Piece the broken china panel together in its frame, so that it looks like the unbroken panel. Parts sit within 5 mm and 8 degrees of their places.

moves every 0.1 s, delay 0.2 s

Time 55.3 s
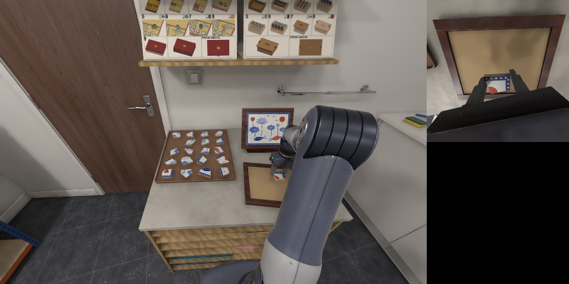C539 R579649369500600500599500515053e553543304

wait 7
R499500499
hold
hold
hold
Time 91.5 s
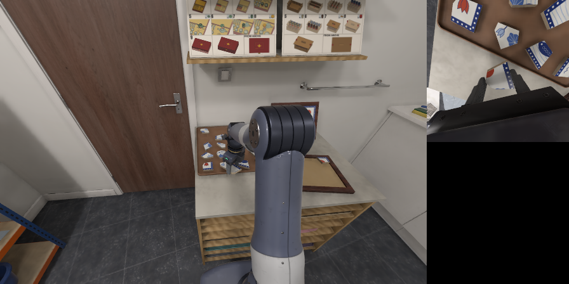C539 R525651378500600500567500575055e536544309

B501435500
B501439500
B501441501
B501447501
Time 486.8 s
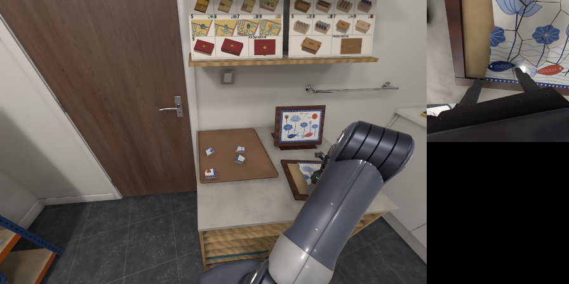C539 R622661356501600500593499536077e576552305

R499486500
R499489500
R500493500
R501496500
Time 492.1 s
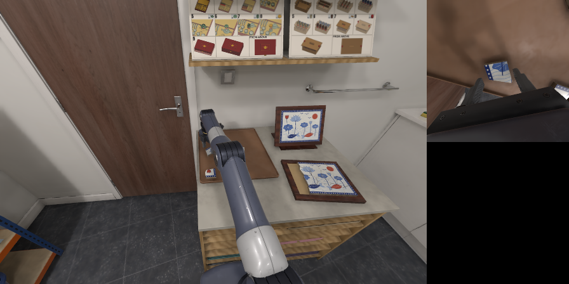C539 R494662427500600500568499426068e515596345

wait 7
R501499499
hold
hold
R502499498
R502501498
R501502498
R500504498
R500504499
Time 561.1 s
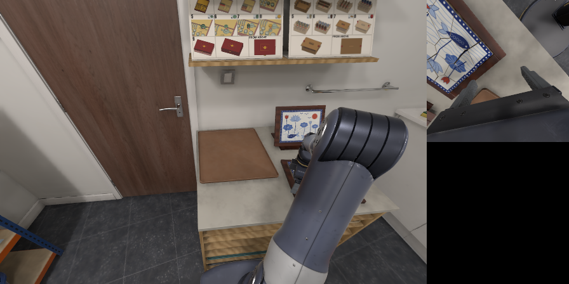C539 R588649357501600500455500411100e556540297

R451485496
R452485496
R454485496
R454485496
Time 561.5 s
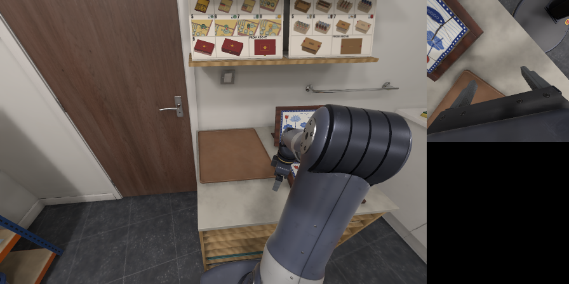C539 R566642356501600500455500411100e545535289

R453485497
R454485498
R452484495
R452483494
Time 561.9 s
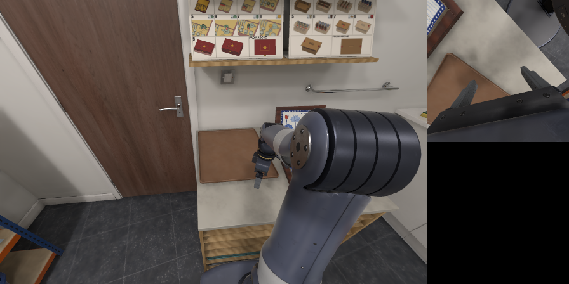C539 R546635354501600500455500411100e539533283

R455484495
R459486496
R467489498
R473491498
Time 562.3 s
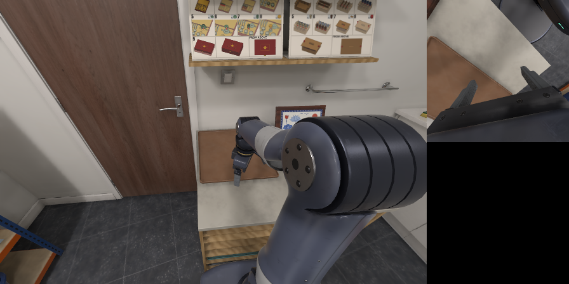C539 R526628352501600500455500411100e535532277

R479493499
R484494499
R488496500
R491497500
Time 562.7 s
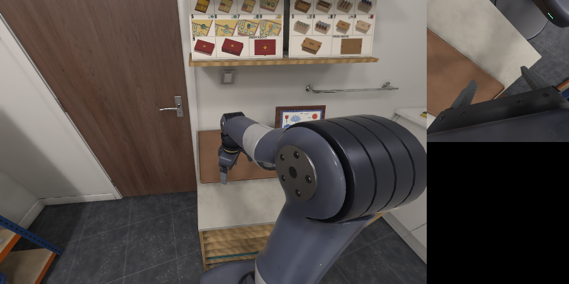C539 R516625352501600500455500411100e533532277

R495498500
hold
hold
hold
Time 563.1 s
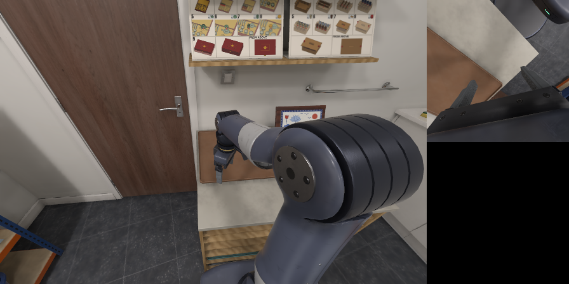C539 R513624352501600500455500411100e533532277

hold
hold
hold
hold
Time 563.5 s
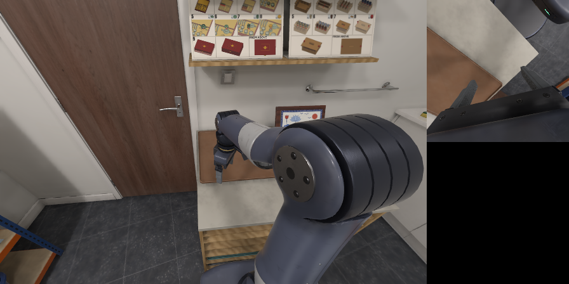C539 R513624352500600500455500411100e533532277

hold
hold
hold
hold
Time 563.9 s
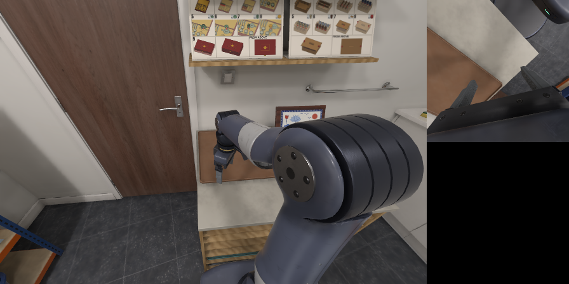C539 R513624352500600500455500411100e533532277

done
